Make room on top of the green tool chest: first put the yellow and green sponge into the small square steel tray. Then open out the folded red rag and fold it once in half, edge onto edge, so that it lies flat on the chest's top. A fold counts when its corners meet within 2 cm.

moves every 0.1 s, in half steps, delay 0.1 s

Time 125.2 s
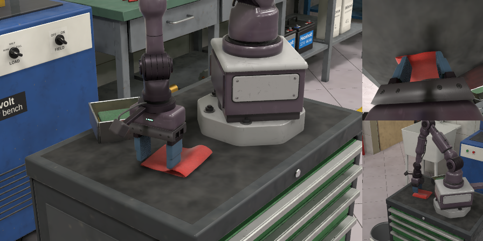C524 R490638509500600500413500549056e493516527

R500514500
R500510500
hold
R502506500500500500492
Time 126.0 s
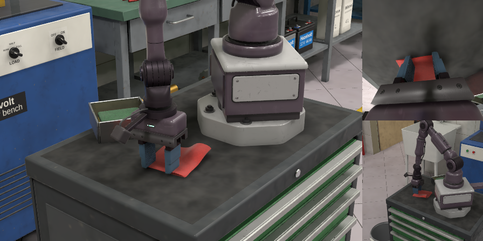C524 R491640508501600499413501549042e493518524

hold
hold
hold
R502504500503500506500
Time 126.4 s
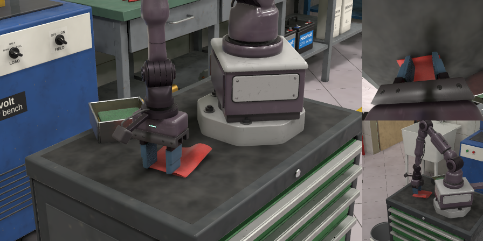C524 R492640508501600500413501549042e494518523

R500502500505500507514
R494502503
R489502505500502502526
R487504506498500500500
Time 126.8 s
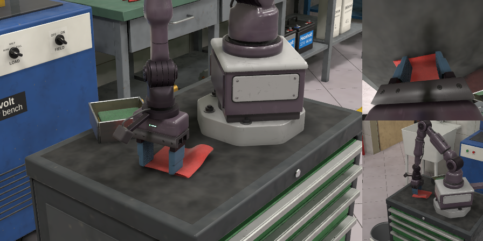C524 R491640508498600502413497549065e496517521

R487506506498500498500
R491506505497500494500
R496508502497500492494
R500506500498500496500
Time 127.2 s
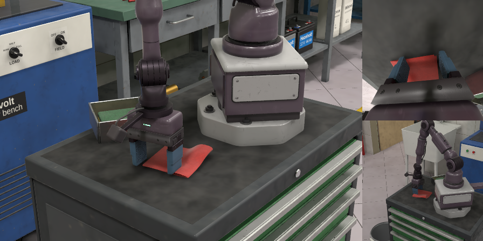C524 R489640509502600499413502549069e491518526

R502504500498500500490
R504504498
R504504498500500502493
R504504498
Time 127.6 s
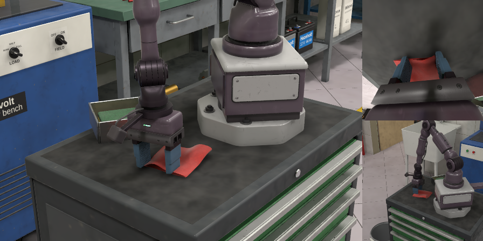C524 R490640509504600498413505549050e489519528

R504504498
R502504498500500500500
hold
R500504500
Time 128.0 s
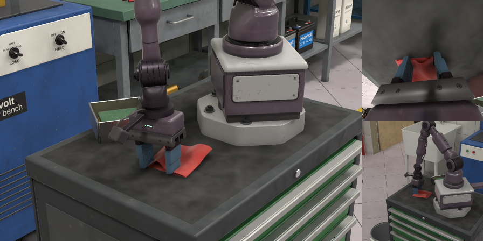C524 R491640508505600497413505549049e489519528

hold
hold
R504504498500500502490
R507504495500500502490
R509504495500500500490
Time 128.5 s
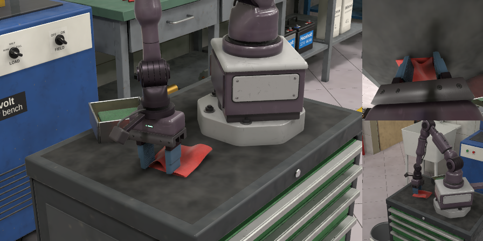C524 R492640508504600497413505549040e490519527

R508504497500502500490
R509502495500502502490
R509502495502500504490
R509502495502500504490
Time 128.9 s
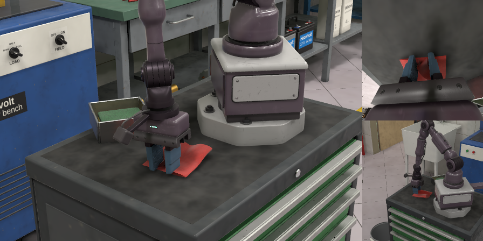C524 R494640507504600497413505550020e491519526

R507502495502500504490
R504502498503500506492
R502500498503500508494
R502498500501500504495
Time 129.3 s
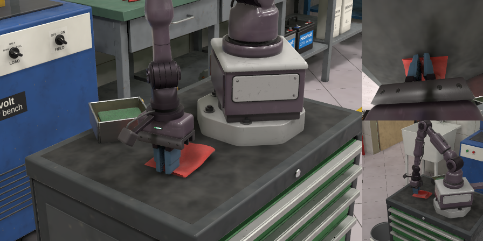C524 R495640506501600500413501550008e495518522

R500498500500500502500
R500498500
R500496500
R504490498
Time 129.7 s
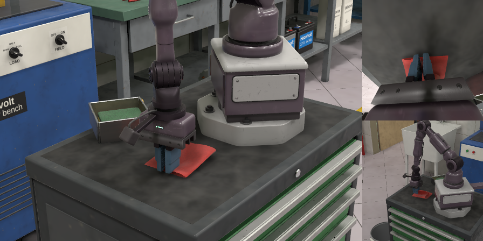C524 R495640506500600500413500549008e497517520

R509480495
R515464492
R519454490
R523452487
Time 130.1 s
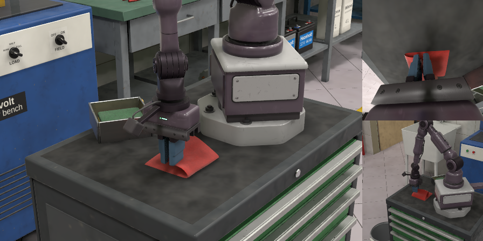C524 R498634505500600500413500550008e499513523

R523460489
R513478494
hold
hold
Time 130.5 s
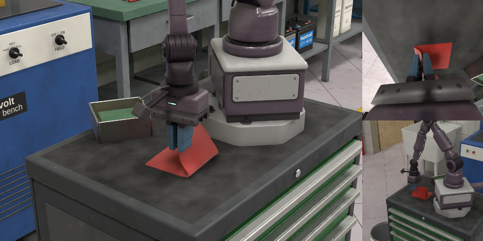C524 R501627503500600500413500550008e502508528

R500500500
hold
R503488496e496496513
R508468485500502500500
R515448474500504500500
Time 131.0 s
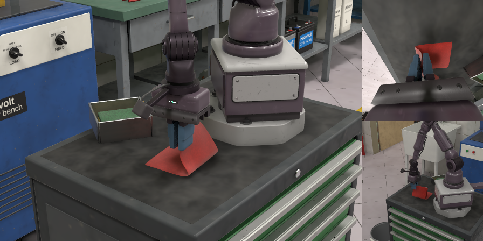C524 R502625502500600500413500550008e501507529

R524436465500506500500
R531430456500506500500
R536430449500506500500
R541436444500508500500
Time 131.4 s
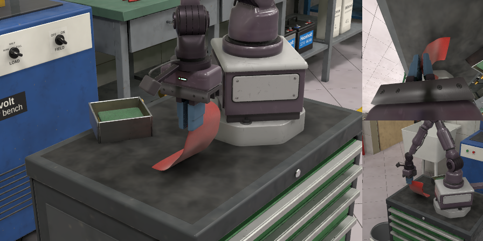C524 R507611493500600500416500553008e506501536

R547444440500508500500
R545454442500508500500
R538466449500506498500
R528480464500504498500
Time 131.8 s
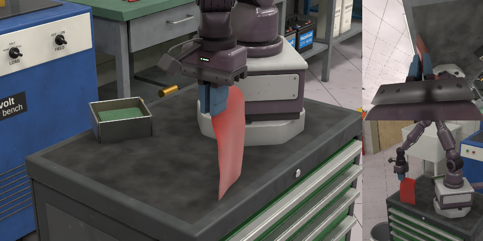C524 R516599481500600500419500558008e512498535

R514492484500502500500
hold
hold
hold
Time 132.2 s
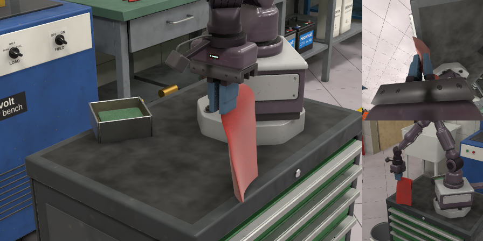C524 R519597478500600500420500559008e513499533

R500500500
hold
hold
hold
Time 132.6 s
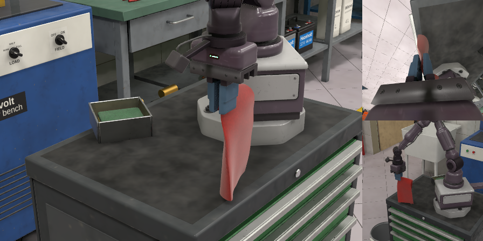C524 R519597478500600500420500559008e513499533

hold
hold
hold
hold
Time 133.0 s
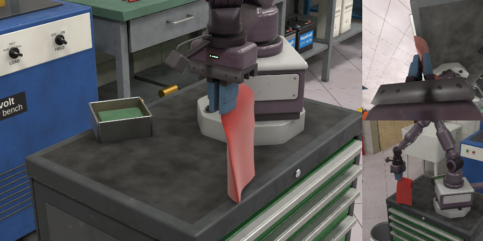C524 R519597478500600500419500559008e513499533

hold
hold
hold
hold
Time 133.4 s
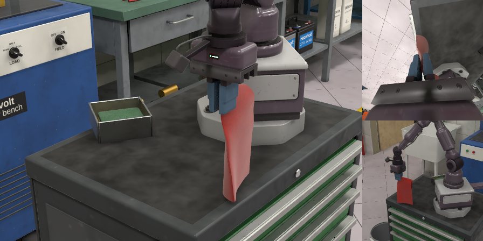C524 R519597478500600500419500559008e513499533

hold
hold
hold
hold
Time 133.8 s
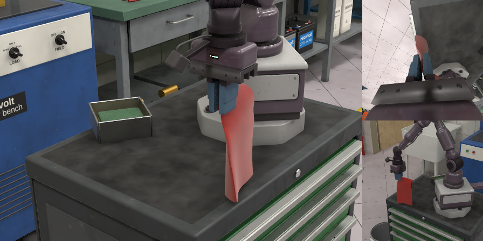C524 R519597478500600500419500559008e513499533

hold
hold
hold
hold
